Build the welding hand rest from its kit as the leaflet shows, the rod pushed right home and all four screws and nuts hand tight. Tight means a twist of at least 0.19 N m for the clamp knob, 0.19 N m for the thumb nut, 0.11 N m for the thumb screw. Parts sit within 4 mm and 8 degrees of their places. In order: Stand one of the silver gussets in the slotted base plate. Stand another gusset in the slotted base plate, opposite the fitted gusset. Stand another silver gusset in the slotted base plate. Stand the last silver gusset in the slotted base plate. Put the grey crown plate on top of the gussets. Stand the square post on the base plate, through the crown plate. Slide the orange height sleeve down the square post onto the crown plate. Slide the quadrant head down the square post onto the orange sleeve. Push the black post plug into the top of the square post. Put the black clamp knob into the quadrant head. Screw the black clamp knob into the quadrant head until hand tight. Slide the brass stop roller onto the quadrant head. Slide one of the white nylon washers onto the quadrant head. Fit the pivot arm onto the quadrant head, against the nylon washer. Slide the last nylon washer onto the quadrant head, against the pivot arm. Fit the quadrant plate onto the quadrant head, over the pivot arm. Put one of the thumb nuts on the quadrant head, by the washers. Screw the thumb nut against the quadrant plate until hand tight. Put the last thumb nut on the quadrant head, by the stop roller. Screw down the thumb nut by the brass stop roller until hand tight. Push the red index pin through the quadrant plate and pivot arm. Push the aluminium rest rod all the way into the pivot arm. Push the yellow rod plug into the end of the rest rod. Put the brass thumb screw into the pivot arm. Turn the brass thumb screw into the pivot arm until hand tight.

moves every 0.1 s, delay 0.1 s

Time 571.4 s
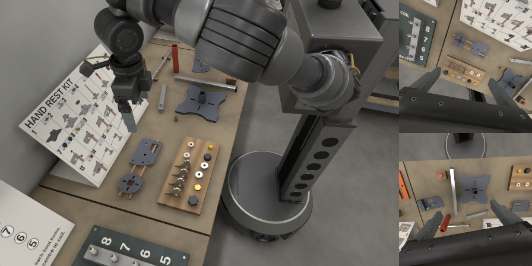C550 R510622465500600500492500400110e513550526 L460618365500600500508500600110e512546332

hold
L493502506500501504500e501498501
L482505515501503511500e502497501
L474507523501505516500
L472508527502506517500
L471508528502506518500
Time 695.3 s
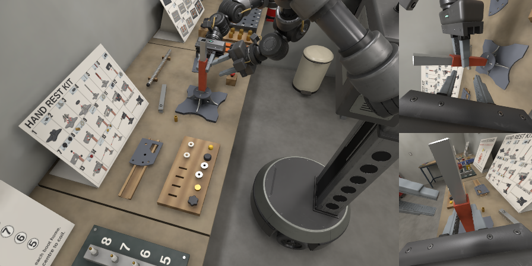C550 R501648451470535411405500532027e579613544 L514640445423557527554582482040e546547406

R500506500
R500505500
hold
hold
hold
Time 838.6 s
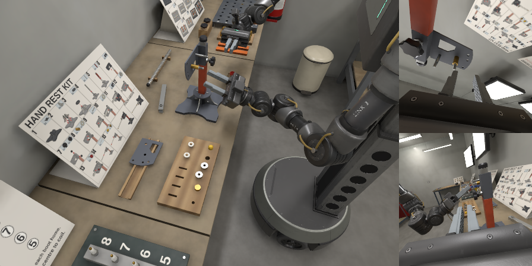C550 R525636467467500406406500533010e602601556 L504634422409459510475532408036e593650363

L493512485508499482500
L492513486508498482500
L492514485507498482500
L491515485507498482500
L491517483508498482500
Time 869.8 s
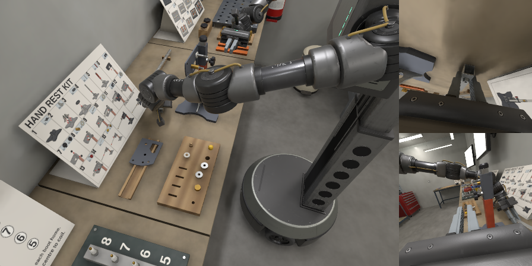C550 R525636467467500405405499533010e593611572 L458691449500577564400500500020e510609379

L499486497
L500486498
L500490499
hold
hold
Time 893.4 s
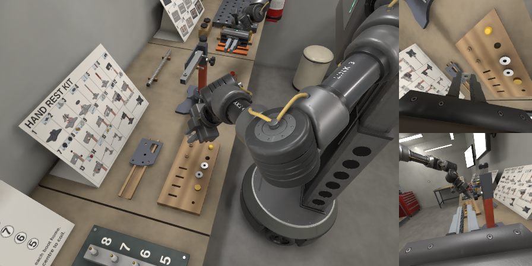C550 R525636467467500405405499533010e593601567 L490664383455587518534536413020e533581311

L505494506516488493500
L506494506516487493500
L505494506515488493500
L505494507514489493500
L505494507514488492500
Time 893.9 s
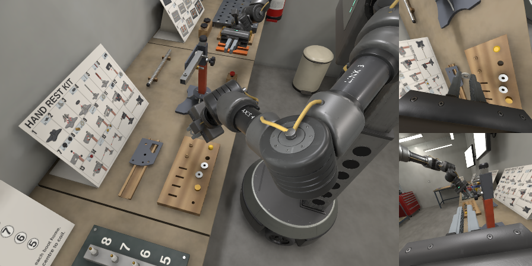C550 R525636467467500405405499533010e593601567 L493661386459586532555551434020e537580306

L506494507514487492500
L506494508515487491500
L506493508515488491500e507495493
L505493507514489491500
L505493507514489492500
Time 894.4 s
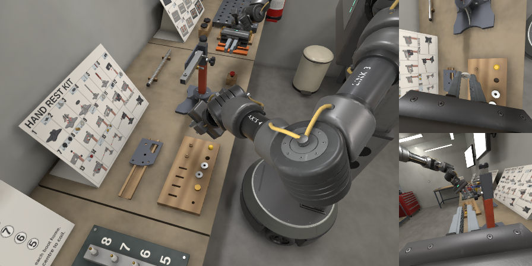C550 R525636467467500405405499533010e593601567 L495659389463582544574555461020e541579303

L506494506514489491500
L506492507514488490500
L506491508514489490500
L506491509513489491500
L506491509513489490500
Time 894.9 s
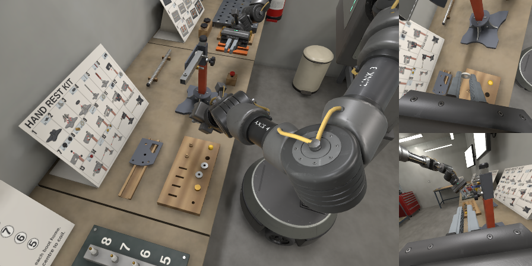C550 R525636467467500405405499533010e593601567 L498655393466576556587548489020e544578300

L506490510514489489500
L506490511515489489500
L506489512515489489500
L506488513514489489500
L507488513513490489500
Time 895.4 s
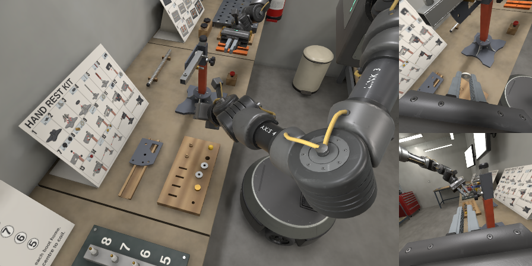C550 R525636467467500405405499533010e593601567 L501650398467567566594531516020e546578298

L507489512513490489500
L508489512513490489500
L507488513514490488500
L506488513513490489500
L506489514514491489500
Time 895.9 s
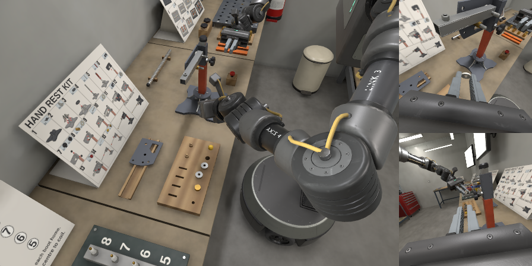C550 R525636467467500405405499533010e593601567 L504644404466558574593507536020e548579298

L506489515514491488500
L506489515515490487500
L504489514514490487500e498505503
L505490513514491488500
L504490513513492488500
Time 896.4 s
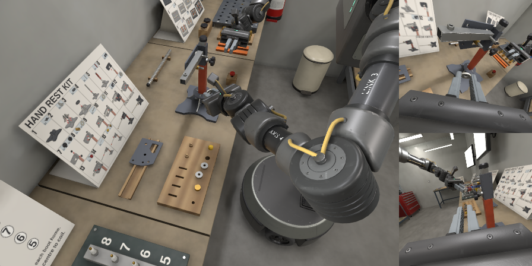C550 R525636467467500405405499533010e593601567 L507639411464547581584478550020e548582298

L505491514514492488500
L503491514514491488500
L503491514514491488500
L503491514513492488500
L503492514514493488500
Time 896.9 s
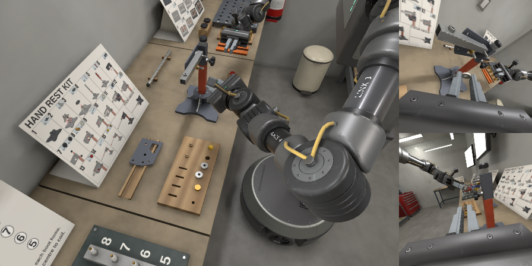C550 R525636467467500405405499533010e593601567 L508635417461535585569450552020e548587301

L503492514515492487500
L503492515515492487500
L503491515515492487500
L503492515514493488500
L502493514514493488500
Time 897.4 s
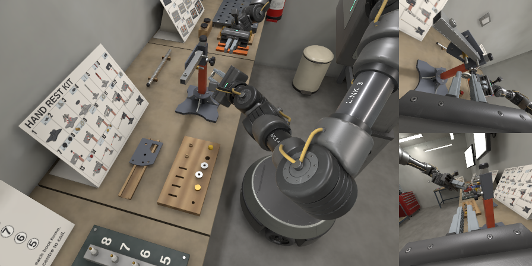C550 R525636467467500405405499533010e593601567 L510631425456523587549425545020e548595305

L501493515514493488500e498520513
L501493515515493488500
L501494515515493488500
L501495515516493488500
L500496515516493488500
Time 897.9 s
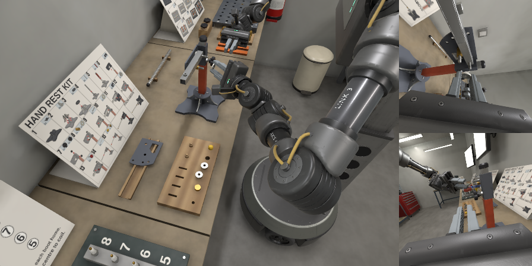C550 R525636467467500405405499533010e593601567 L510627432449511585528408529020e548606311

L499497514516493488500
L498497513516493488500
L497496513516493488500
L496497513515494489500e504521522
L496498513513495490500
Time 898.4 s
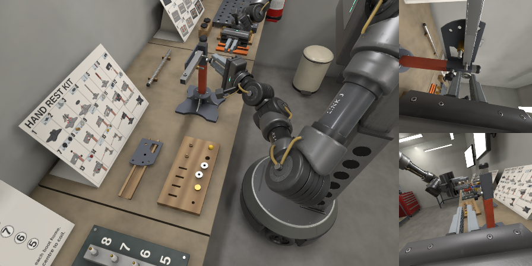C550 R525636467467500405405499533010e593601567 L510625439441500581506400504020e551618320

L498498508509497494500
hold
L500499500
L500500500
hold
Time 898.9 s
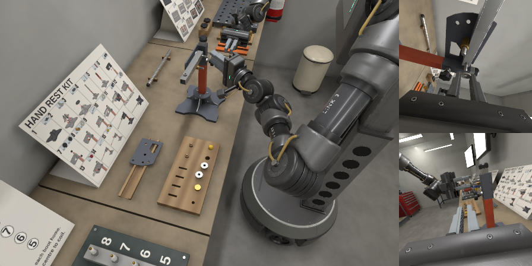C550 R525636467467500405405499533010e593601567 L509625442437495577497400491020e552624326

L499501500
L497501500
L495501501
L495502501
L496502501
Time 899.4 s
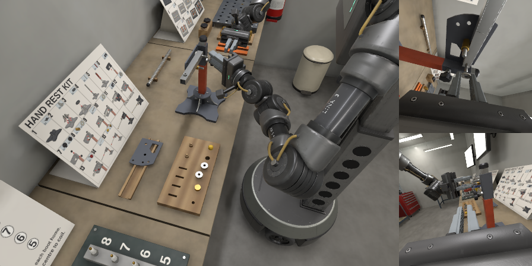C550 R525636467467500405405499533010e593601567 L508625442437495577497400491020e551623326

hold
hold
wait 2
L500500501
hold
hold
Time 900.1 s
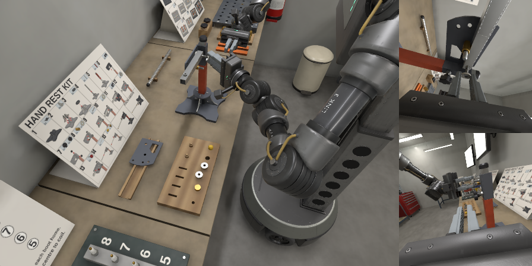C550 R525636467467500405405499533010e593601567 L507626442437495577497400491020e551623327

L499500500
hold
L498500501
L498500501
L498499501
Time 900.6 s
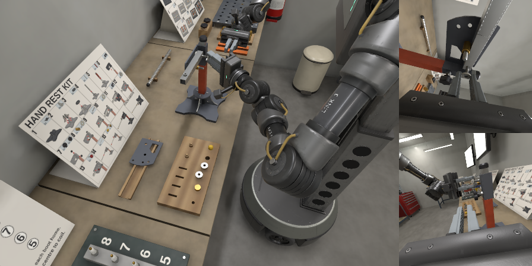C550 R525636467467500405405499533010e593601567 L506626443437495577497400491020e551623327

hold
L498500501
L497500501
hold
hold
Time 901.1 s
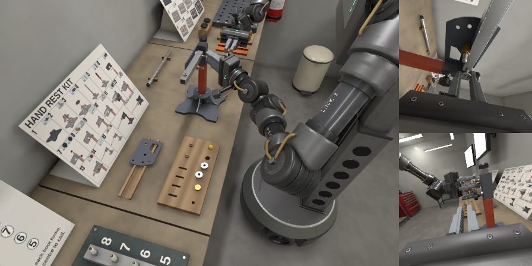C550 R525636467467500405405499533010e593601567 L505626443437495577497400491020e550623327

hold
L499500501
L497500501
L495500502
L495500502
L495500502
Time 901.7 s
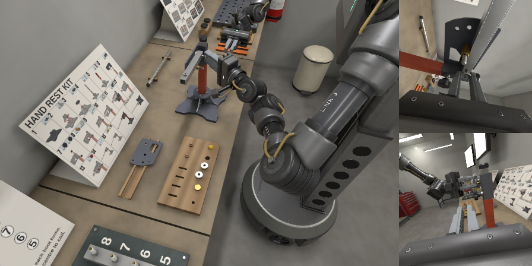C550 R525636467467500405405499533010e593601567 L504626444437495577497400491020e549623328

L496501501
hold
hold
hold
L500500501499500500515
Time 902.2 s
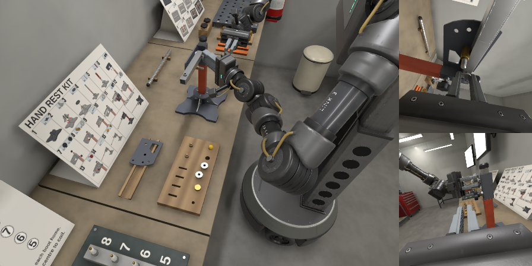C550 R525636467467500405405499533010e593601567 L502626444437495577497400491020e548623328

L500500501499500500514
hold
L500500500
L504500498
L511499494
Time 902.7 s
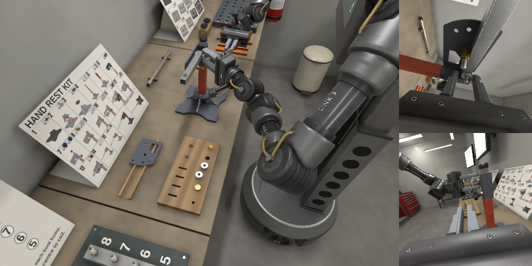C550 R525636467467500405405499533010e593601567 L502626444437496578497400492034e548623328

L517499492
L519499491
L515499493
L508499496
L502500499
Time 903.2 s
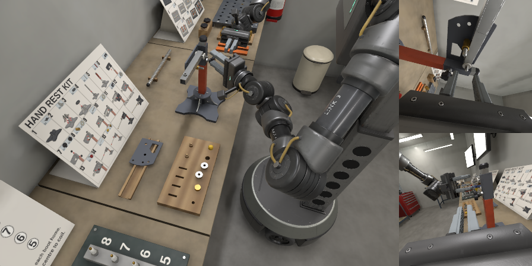C550 R525636467467500405405499533010e593601567 L509625441437496578497400492034e553623325

hold
hold
hold
hold
hold
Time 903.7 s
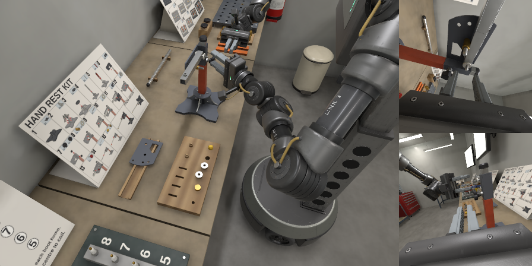C550 R525636467467500405405499533010e593601567 L509626441437496578497400492034e553624325

hold
hold
hold
hold
L500500496498498502500
L500501492495497505500
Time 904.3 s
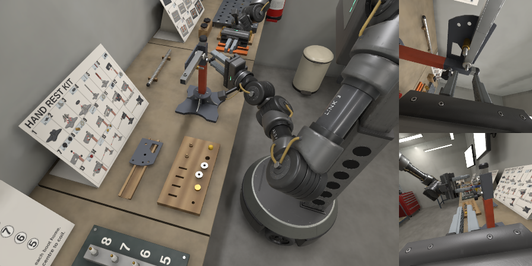C550 R525636467467500405405499533010e593601567 L509626441437496578497400492034e553624325

L499501490492497507500e501497495
L499500490492497508500
L498500491492496507500
L499501491492496507500
L498501490492496507500
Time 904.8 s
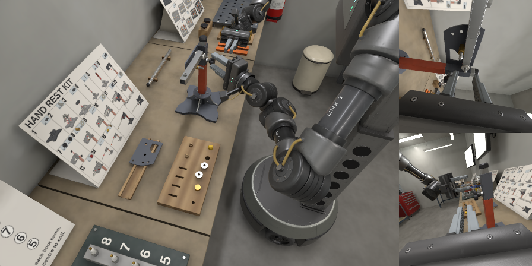C550 R525636467467500405405499533010e593601567 L509626437433497574508400503034e554623323

L498502489492497507500
L498502486490496508500
L497502482488495509500
L497503480485493511500
L497503479484493512500
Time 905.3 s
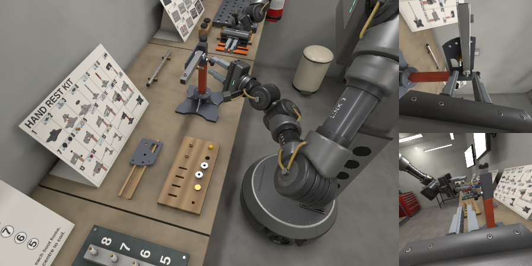C550 R525636467467500405405499533010e593601567 L508627430429500570519404520034e557622320

L497502479484493511500e506499494
L496502479483493510500
L496503479483493510500
L495504479483493510500
L496504478483493509500
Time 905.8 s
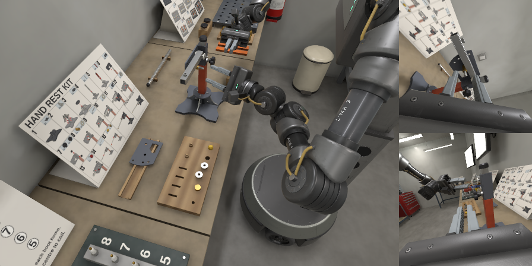C550 R525636467467500405405499533010e593601567 L506628420421505561532418548034e560622316

L496504479483493508500
L496503482486494506500
L495503485488495505500
L495502487490495504500
L495502487490495504500
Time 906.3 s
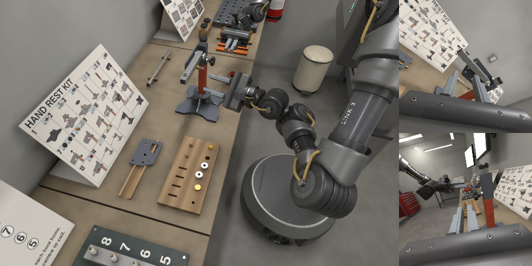C550 R525636467467500405405499533010e593601567 L504630411414509551535438570034e564622314

L492502482487495504500
L489503477484494504500e499493494
L486504473482493504500
L484505473481493504503
L483505473481494503500
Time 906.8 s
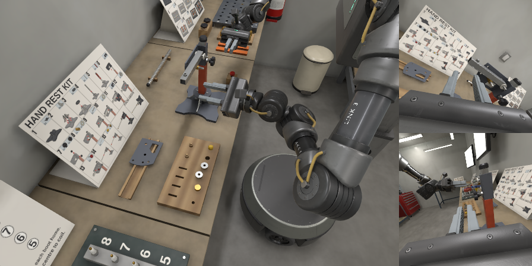C550 R525636467467500405405499533010e593601567 L500631401409514540531459586034e565620313

L482505474481494502508
L480506475481494501500
L479506476481494500505
L479506477480494499500
L481506480481495498504
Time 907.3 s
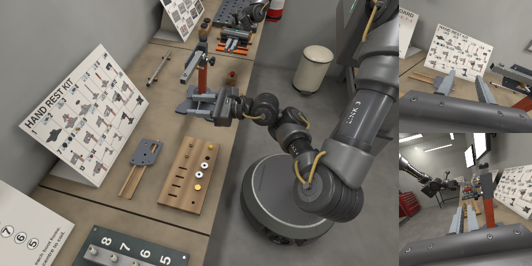C550 R525636467467500405405499533010e593601567 L491634389406521525523490597047e563617310

L485505485484496498500
L488504489487497498500
L490504492488497498500
L490503493488497497505e499508508
L488505492486497496500
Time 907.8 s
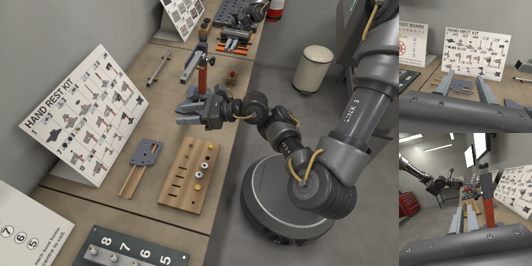C550 R525636467467500405405499533010e593601567 L483636382405529512517515597051e560617312

L485507491484497495505
L485507492485498495500
L487507494488499495500
L489505495490499495500
L489506495490499495505
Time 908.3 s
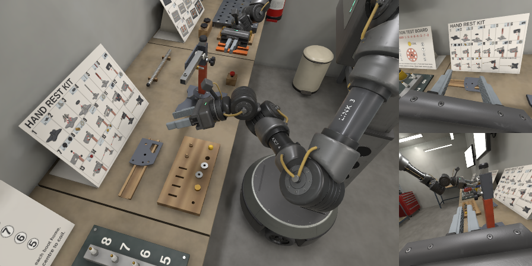C550 R525636467467500405405499533010e593601567 L477639378407538501516536592061e558619316

L485508495488500493500
L480511495485500491505
L476513494483501489500
L475515495483502488505
L475514494484503487500
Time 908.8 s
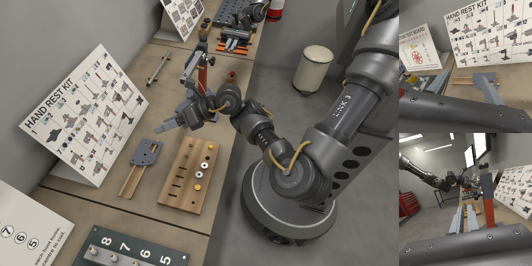C550 R525636467467500405405499533010e593601567 L469644376413548492521553582071e551617319

L479514494486503487505
L485513494489503488500
L489511496492503490500
L490509498493503492500
L490509498493504492505
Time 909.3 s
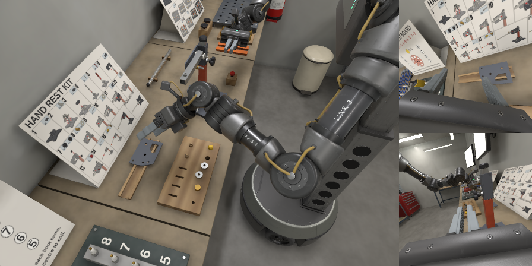C550 R525636467467500405405499533010e593601567 L459651373423562483537564568081e554626327

L487511498492505490500
L486514498491506487505
L488512499492506488500
L492510500494506489500
L495508500495505491500
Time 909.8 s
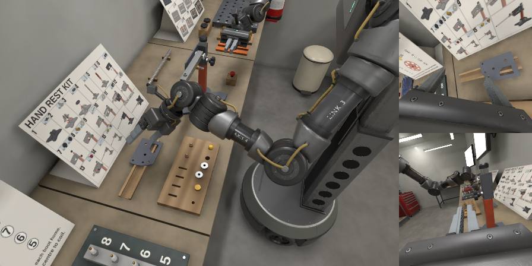C550 R525636467467500405405499533010e593601567 L453656372434572480553564555091e552632340

L495507499495505491505
L495509499494507489500
L495512500494509487500
L497509501496506491500
L499504501498503496500
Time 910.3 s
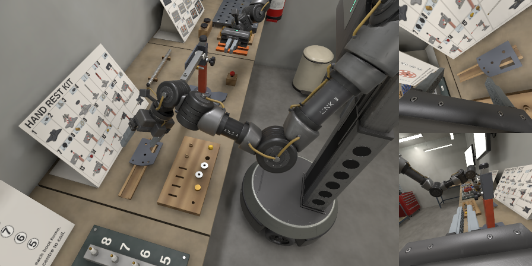C550 R525636467467500405405499533010e593601567 L450661372445581480570558542096e548633351

hold
hold
hold
L500506501499504494505
L499511503497509488510
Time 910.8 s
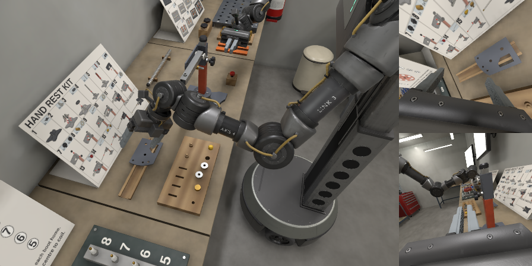C550 R525636467467500405405499533010e593601567 L450662372448583480573556539096e547633353

L498514505496512485500
L499513505497512486511
L500510505498511488500
L501508505499509491500
L501506504499508492500
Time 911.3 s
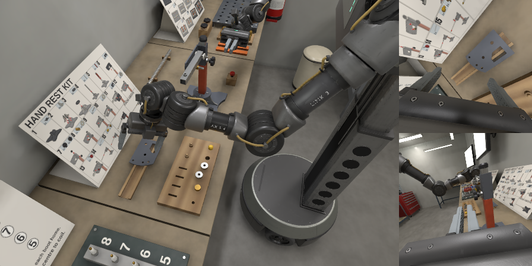C550 R525636467467500405405499533010e593601567 L449668374463591484589540523108e541631362

L501507504499508492500
L500508506500510490500
L500511508500512489500
L500510509501512489500
L501508507501511491500
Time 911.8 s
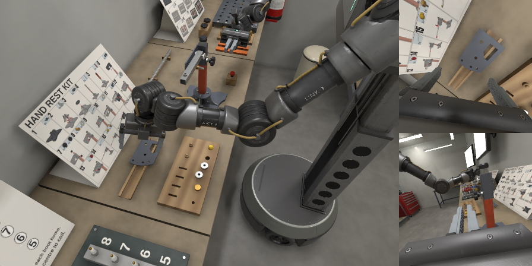C550 R525636467467500405405499533010e593601567 L450672376475596488596526508108e536627367

L502506506502509492500
L502507506502509493500
L502508509502512491500
L502511512503515490500
L502512514504515489500
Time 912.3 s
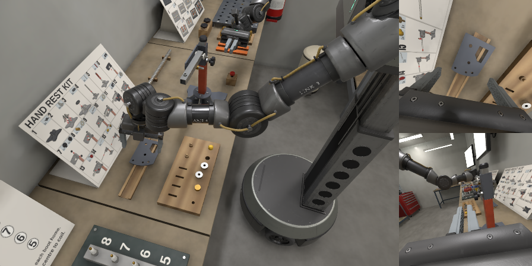C550 R525636467467500405405499533010e593601567 L450676380488599494599511490108e530621370

L503512513504513490500
L502507509503508494500
L502502503
hold
hold
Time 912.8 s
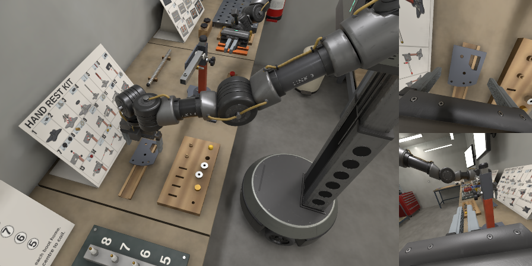C550 R525636467467500405405499533010e593601567 L451680385501600500596499473108e523613372

hold
L500509500500501500494
L499517500
L500522500
L499521500500500501496
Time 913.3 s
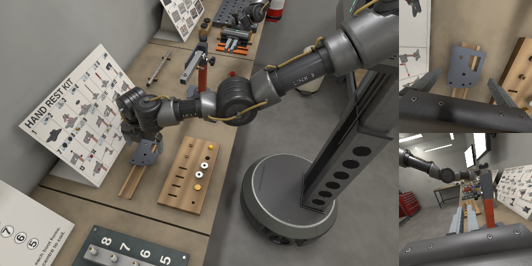C550 R525636467467500405405499533010e593601567 L451683385501600500596499472104e522612372

L499518500
L499513499
hold
hold
L500500500
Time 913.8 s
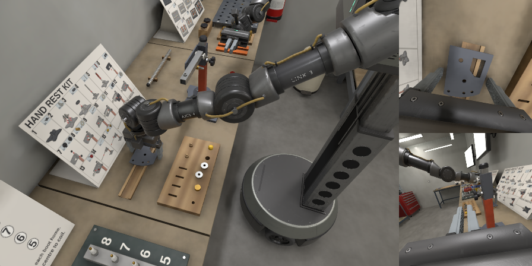C550 R525636467467500405405499533010e593601567 L451691385500600500596500472100e521610372

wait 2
L500500500499500500492
hold
L500500501500500500500
hold
L500499500500500500492
